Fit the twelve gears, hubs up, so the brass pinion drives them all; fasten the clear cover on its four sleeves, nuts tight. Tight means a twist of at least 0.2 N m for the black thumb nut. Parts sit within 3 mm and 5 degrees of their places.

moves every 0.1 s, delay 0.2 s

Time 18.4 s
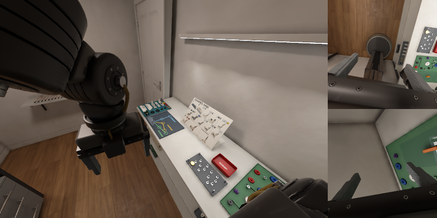C534 R666646277574566513437575482110e561651261 L473568289500600500592500539110e415483261 E477534

R490524521495497514460e517499487
R488526530495496514460
R487525534495496514460
R486525536495495514460
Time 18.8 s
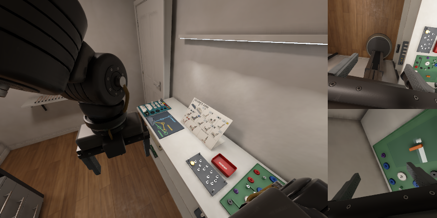C534 R663653282563577511427564477110e566651258 L473568289500600500592500539110e415483263 E477534

R486524534495494513460
R486524533495494513465
R486524533496495514500
R486524534496495514500
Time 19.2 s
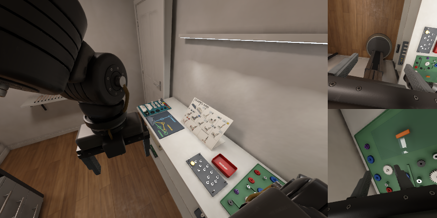C534 R657665296545589507417544466047e573650259 L473568289500600500592500539110e415483262 E477534

R485524534496494514500
R485524534497494514500
R485523534497494514500
R487520532497495513500
